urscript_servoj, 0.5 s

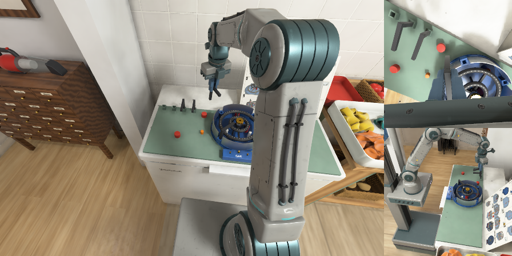R joints -11 27 5 86 -2 65 -15, 593 144 202, 3 2 -100, 53 -85 0, 10. Torso joints 506. Base. Camera -2 160 661, 62 8 -78, 13 -99 0
servoj([-0.1937, 0.4739, 0.0936, 1.5006, -0.0346, 1.1310, -0.2658])
rq_move(232)
set_torso([0.506])
set_base([0.000, 0.000, 0.0000])

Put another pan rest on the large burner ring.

servoj([-0.0637, 0.5029, 0.1173, 1.6312, -0.0577, 1.0051, -0.5860])
rq_move(255)
set_base([0.000, 0.000, 0.0002])
